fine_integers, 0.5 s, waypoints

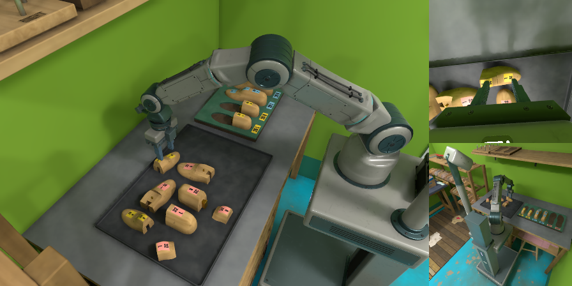R 662 180 68, 0 0 -100, -7 -100 0, 49. Base. Camera 202 727 802, 31 -63 -71, -90 -44 0
66172,17998,6847,-31351,1147,11,4877,0,0,0

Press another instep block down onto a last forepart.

66181,18007,7850,-31335,2939,106,4908,19,3,3
